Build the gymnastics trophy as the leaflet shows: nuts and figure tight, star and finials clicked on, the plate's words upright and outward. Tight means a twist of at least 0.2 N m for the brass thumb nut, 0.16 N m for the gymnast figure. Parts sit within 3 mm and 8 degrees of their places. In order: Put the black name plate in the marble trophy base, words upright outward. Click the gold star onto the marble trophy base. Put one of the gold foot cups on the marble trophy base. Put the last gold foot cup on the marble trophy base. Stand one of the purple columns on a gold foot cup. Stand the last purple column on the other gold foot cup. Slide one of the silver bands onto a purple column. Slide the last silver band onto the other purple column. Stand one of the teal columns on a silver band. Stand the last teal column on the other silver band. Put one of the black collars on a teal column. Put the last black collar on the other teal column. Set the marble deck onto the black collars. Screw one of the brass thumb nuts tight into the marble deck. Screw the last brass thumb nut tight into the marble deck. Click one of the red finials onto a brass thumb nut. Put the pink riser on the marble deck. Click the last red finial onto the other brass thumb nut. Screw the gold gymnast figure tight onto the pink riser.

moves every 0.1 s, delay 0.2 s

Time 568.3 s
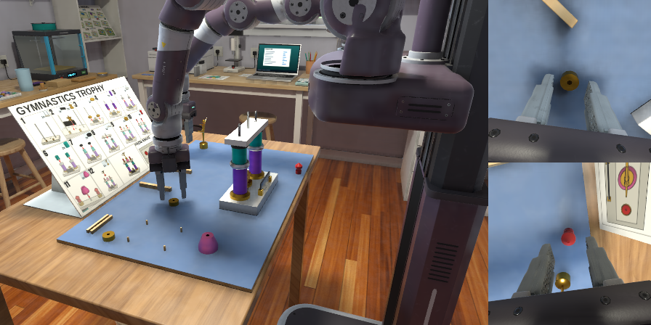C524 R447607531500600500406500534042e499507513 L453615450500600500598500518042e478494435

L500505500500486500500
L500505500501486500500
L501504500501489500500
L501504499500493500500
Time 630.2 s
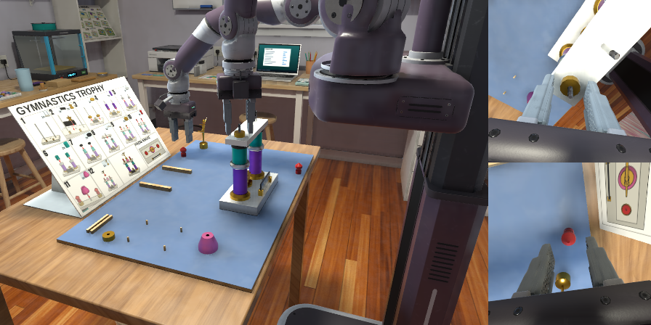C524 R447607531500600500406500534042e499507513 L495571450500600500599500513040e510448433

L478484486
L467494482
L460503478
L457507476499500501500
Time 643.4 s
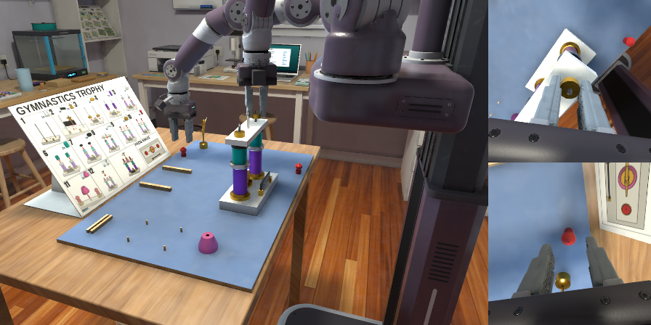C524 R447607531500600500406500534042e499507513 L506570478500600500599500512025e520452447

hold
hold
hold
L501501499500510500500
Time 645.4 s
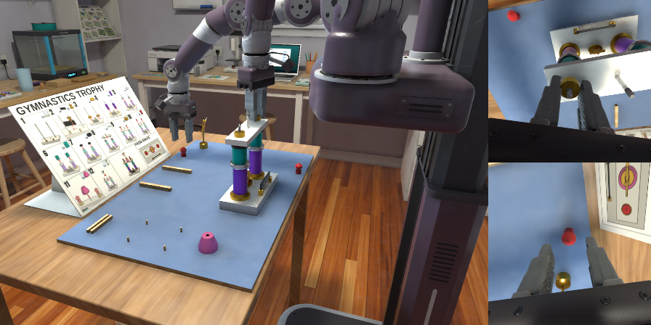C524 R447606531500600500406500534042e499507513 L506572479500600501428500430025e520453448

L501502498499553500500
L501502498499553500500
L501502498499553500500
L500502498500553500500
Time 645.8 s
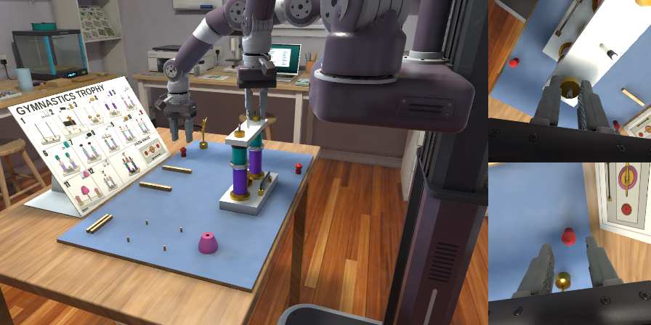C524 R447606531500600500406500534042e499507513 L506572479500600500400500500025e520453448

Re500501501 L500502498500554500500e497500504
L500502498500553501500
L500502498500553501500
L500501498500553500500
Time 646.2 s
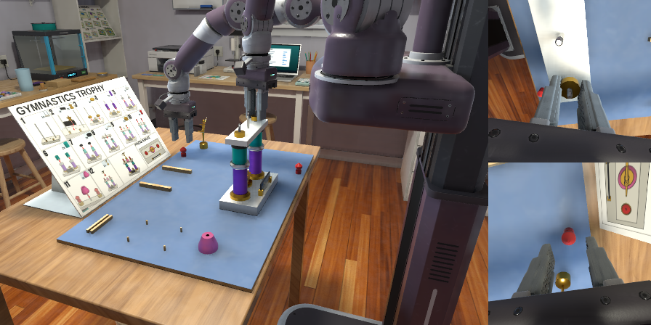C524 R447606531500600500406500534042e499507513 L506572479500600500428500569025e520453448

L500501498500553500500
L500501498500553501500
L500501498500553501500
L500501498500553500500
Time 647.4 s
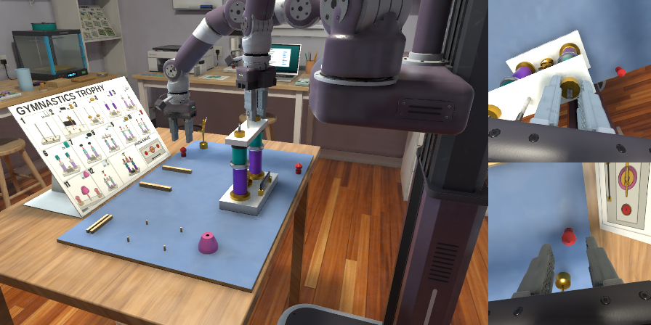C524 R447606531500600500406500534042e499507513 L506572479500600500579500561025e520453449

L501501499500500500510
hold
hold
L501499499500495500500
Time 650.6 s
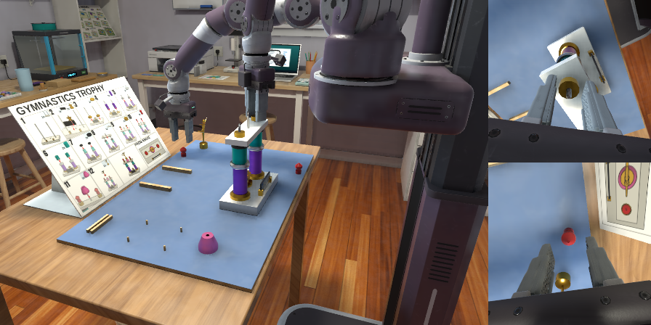C524 R447607531500600500406500534042e499507513 L506572479500600500561500421035e520453448

L501499499500448500500
L501499499500453500500
L500499499500463500500
L500499499500477501500
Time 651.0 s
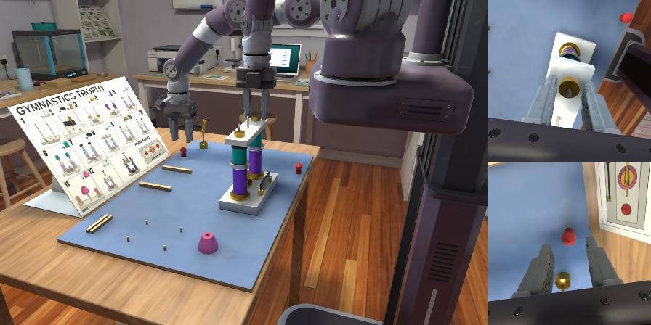C524 R447607531500600500406500534042e499507513 L506572479500600500599500484035e520453448

L501499499500490501500
L501499499
hold
hold
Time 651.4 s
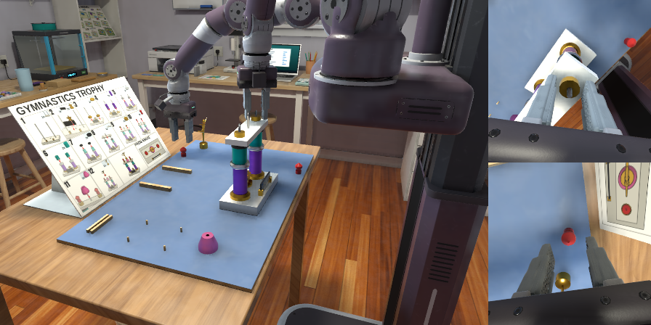C524 R447607531500600500406500534042e499507513 L506572479500600500599500513035e520453448

L501499499500500500465
hold
hold
hold
L501499499500506500500
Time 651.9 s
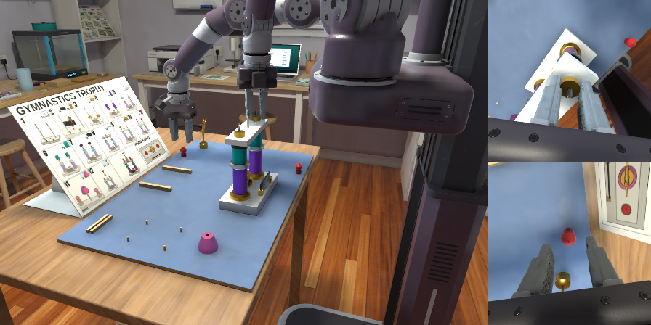C524 R447607531500600500406500534042e499507513 L506572479500600500599500513025e520453448

L501499499500516500500
L501499499500529500500
L501499499500542500500
L501499499500550500500
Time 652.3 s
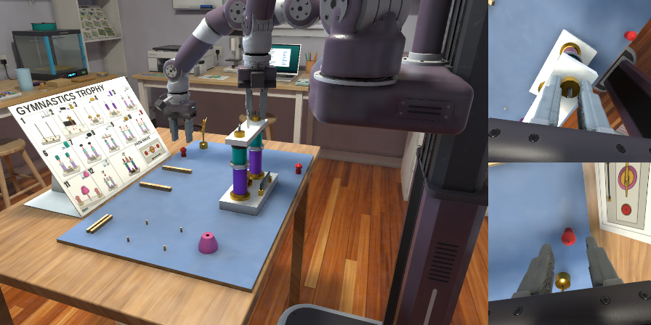C524 R447607531500600500406500534042e499507513 L506572479499600500600501497025e520453448

L501500499500552500500
L501499499500552500500
L502499499500552500500
L502499499500553500500
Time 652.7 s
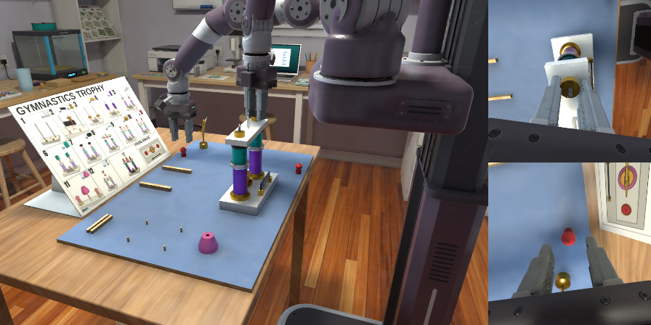C524 R447607531500600500406500534042e499507513 L506572479499600500580501439025e520453448

L502499499500553500500
L502499498499552500500
L502499498499552500500
L502499498500553500500
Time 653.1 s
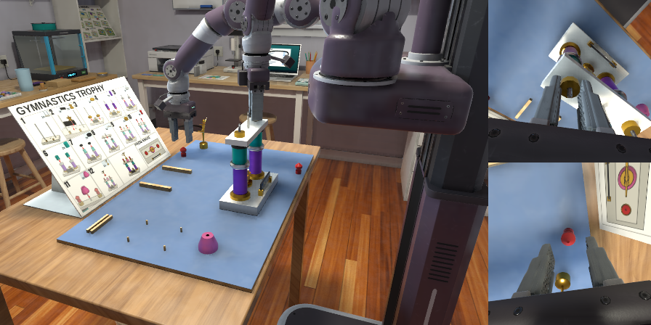C524 R447607531500600500406500534042e499507513 L506572479499600501506501400025e520453448

L502499498500553500500
L502499498499552500500
L502499497499552500500
L501499497499552500500
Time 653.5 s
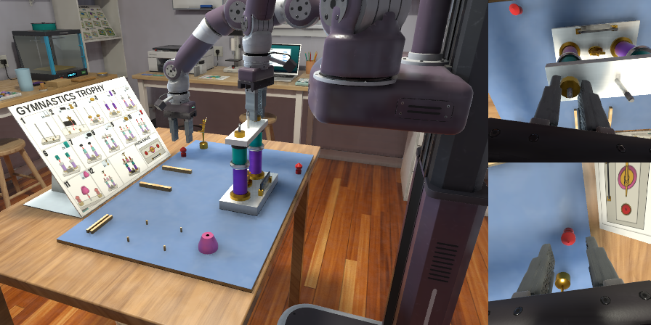C524 R447607531500600500406500534042e499507513 L506572479499600501435500424025e520453448

L501499497499552500500
L501499497499553500500
L501499497499553500500
L501499497500552500500
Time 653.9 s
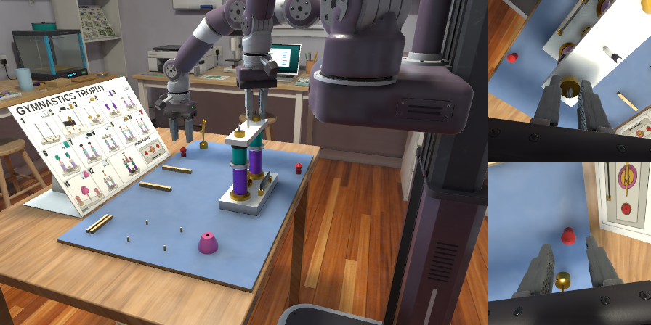C524 R447607531500600500406500534042e499507513 L506572479500600500402500481025e520453448

L501499498500552500500
L501499498500552501500
L500499498500553501500
L500499498500553500500
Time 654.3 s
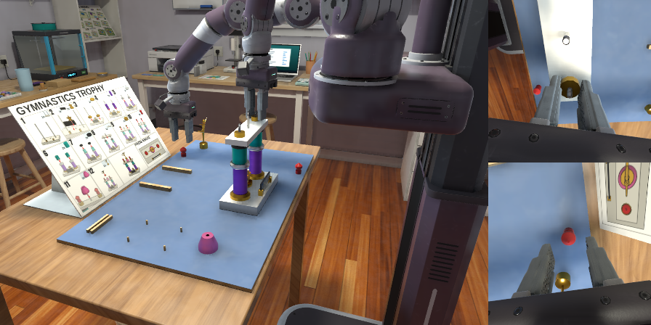C524 R447607531500600500406500534042e499507513 L506572479500600500422500563025e520453448

L500499498500552500500
L500499498500552501500
L500499498500552501500
L500499499500552500500
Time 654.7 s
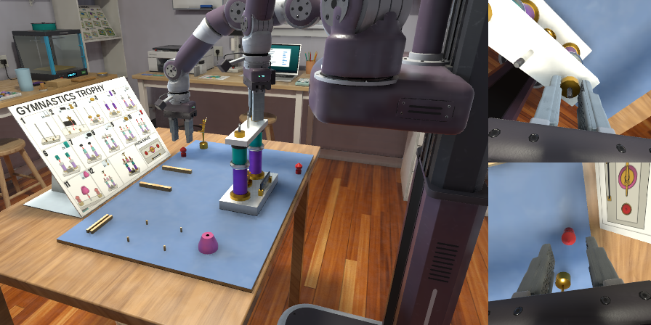C524 R447606531500600500406500534042e499507513 L506572479500600500478500598025e520453448

L500499499500552500500
L500499499500547501500
L500499499500537501500
L500499499500523500515
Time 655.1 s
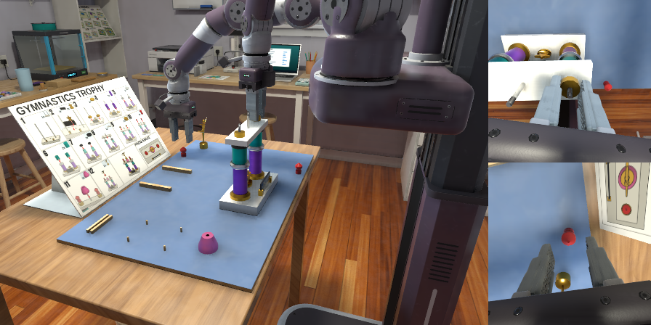C524 R447606531500600500406500534042e499507513 L506572479500600500559500581025e520453448

L500499499500510500510
hold
hold
L501499499500494500500
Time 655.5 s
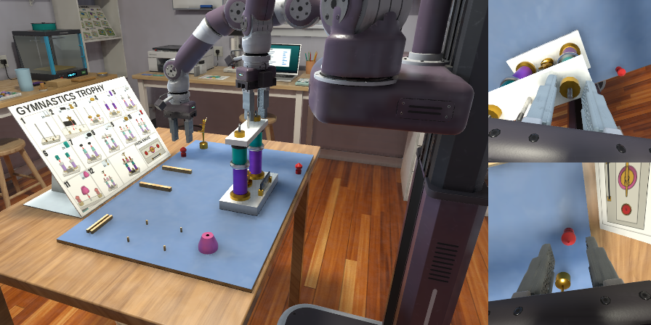C524 R447607531500600500406500534042e499507513 L506572479500600500579500561035e520453448

L501499499500484500500
L501499499500471500500
L501499499500458500500
L501499499500451501500
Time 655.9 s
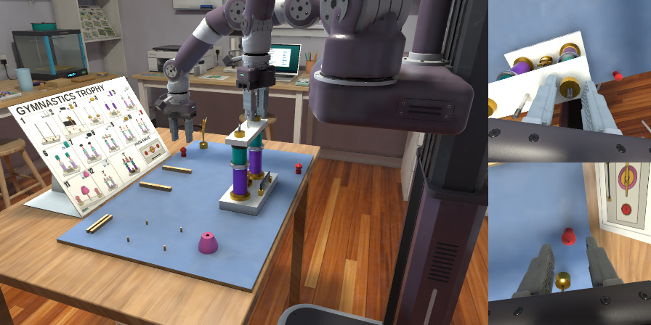C524 R447606531500600500406500534042e499507513 L506572479500600500573500569035e520453448

L501499499500448501500
L501500498500448500500
L500500499500448500500
L500500499500447500500
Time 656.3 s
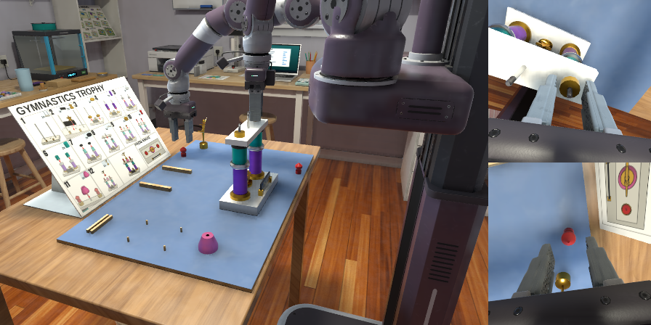C524 R447607531500600500406500534042e499507513 L506572479500600500505500600035e520453448

L501499499500447500500
L501499499500448500500
L501499499500448500500
L501500499500447500500
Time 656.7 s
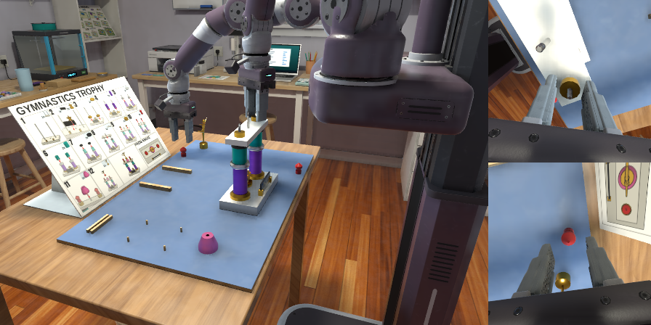C524 R447607531500600500406500534042e499507513 L506572479500600500434500575035e520453448

L501499499500447500500
L501499499500448500500
L501499499500448500500
L501499499500448500500
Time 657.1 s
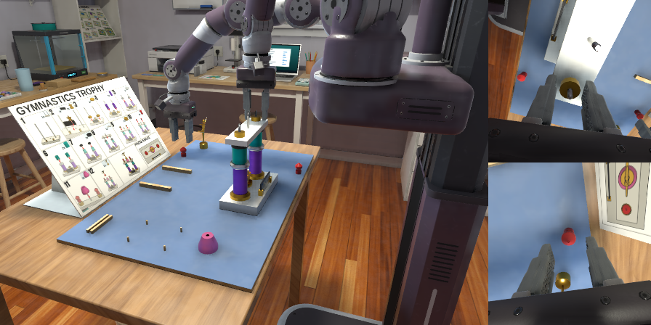C524 R447607531500600500406500534042e499507513 L506572479500600500400500508035e520453448

Re500502501 L501499499500448500500e498498503
L500499499500448501500
L500499499500447500500
L501499499501447500500
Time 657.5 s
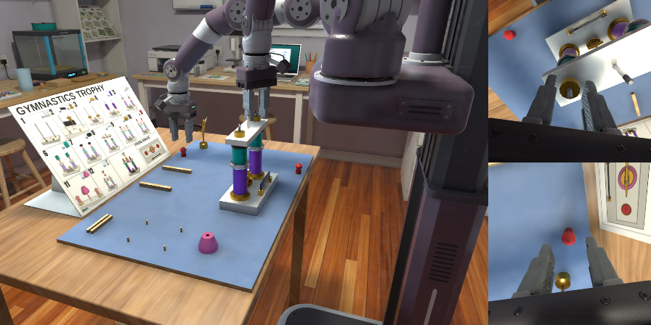C524 R447606531500600500406500534042e499507513 L506572479500600500423500437035e520453448

L501499498501448500500
L501500498500448500500
L501500499500448500500
L501499499500448500500
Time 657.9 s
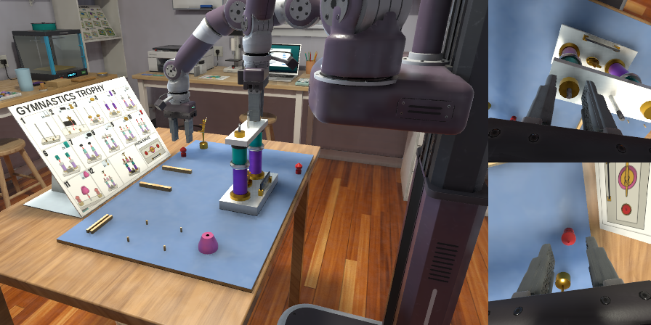C524 R447606531500600500406500534042e499507513 L506572479500600500488500401035e520453448

L501499499500448500500
L501499499500447500500
L500499499500447500500
L500499499500448500500
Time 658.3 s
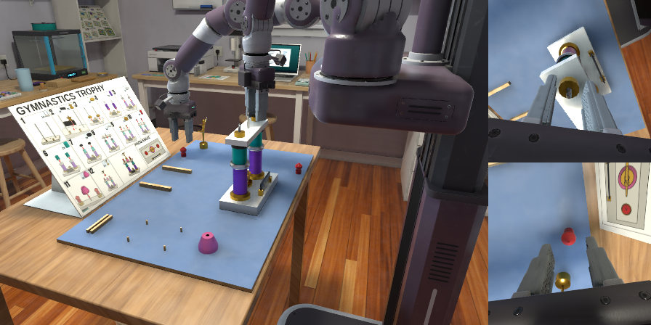C524 R447607531500600500406500534042e499507513 L506572479500600500553500415035e520453448

L500500499500448501500
L501500499500453501500
L501499499501464500500
L501499499501477500500
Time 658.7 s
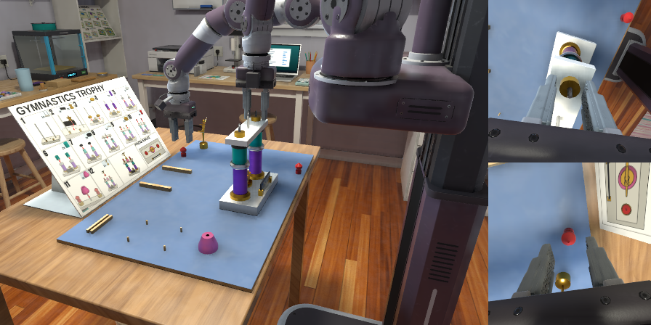C524 R447607531500600500406500534042e499507513 L506572479500600499599500484035e520453448

L500499499500490500500
hold
L501499499500500500500
L501500499
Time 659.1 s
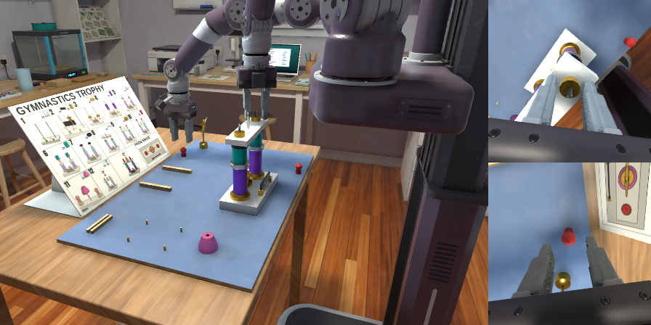C524 R447606531500600500406500534042e499507513 L506572479500600500599500513035e520453448

L501500499500500500465
hold
hold
hold
L500499499500506501500
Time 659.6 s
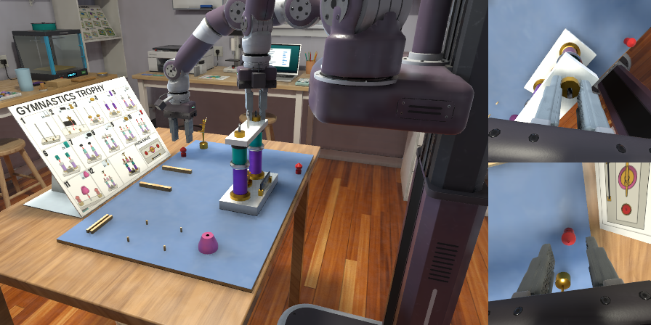C524 R447606531500600500406500534042e499507513 L506572479500600500599500513023e520453448

L500499499500516501500
L500499499500529500500
L500499499500542500500
L501499499500550500500
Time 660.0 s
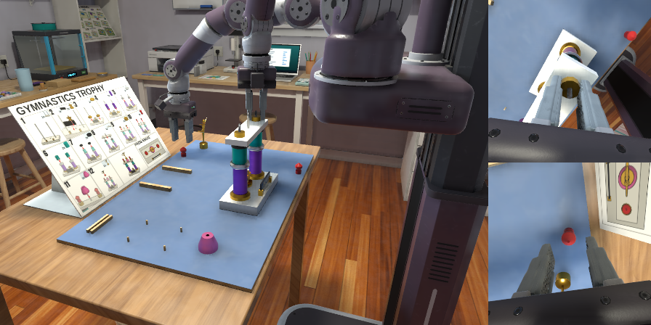C524 R447606531500600500406500534042e499507513 L506572479500600500600500497023e520453448

L501499499500552500500
L501499499500552500500
L502499499500552500500
L502499499500553500500
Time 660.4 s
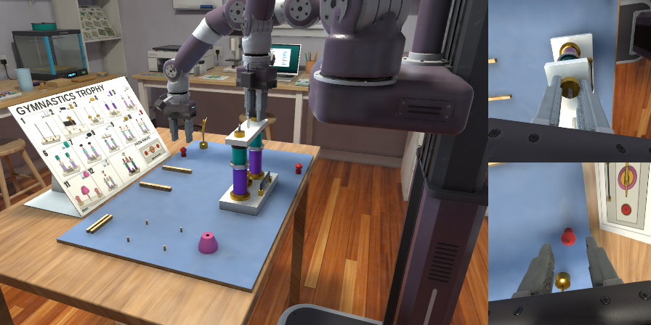C524 R447607531500600500406500534042e499507513 L506572479500600500574500432023e520453448

L502499499500553500500
L502499499500552500500
L502498498500552500500
L502498498500552500500
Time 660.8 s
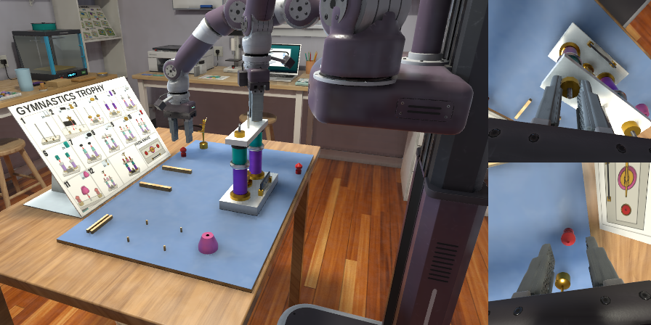C524 R447607531500600500406500534042e499507513 L506572479500600500505500400023e520453448

L502498498500553500500
L501498498500553500500
L501498498499552500500
L501498498499552500500
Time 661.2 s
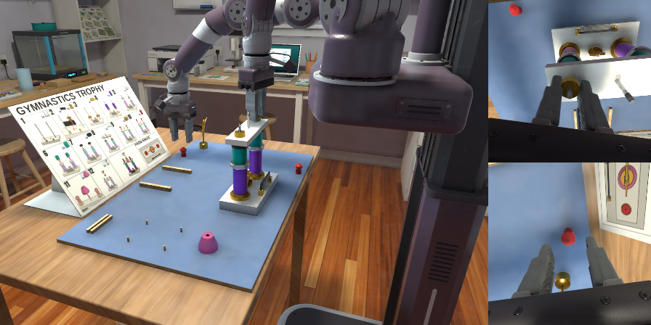C524 R447607531500600500406500534042e499507513 L506572479500600501434500424023e520453448

L501498498500552500500
L501498498500552500500
L501498498500553500500
L501498497500553500500
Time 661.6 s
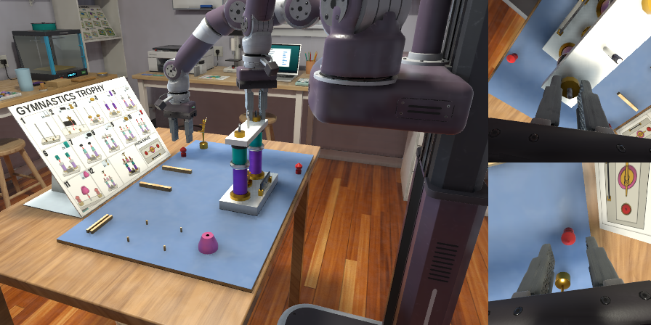C524 R447607531500600500406500534042e499507513 L506572479500600500400500491023e520453448

L501498497500552500500
L501498497500552500500
L501498497500552501500
L501498498500552501500
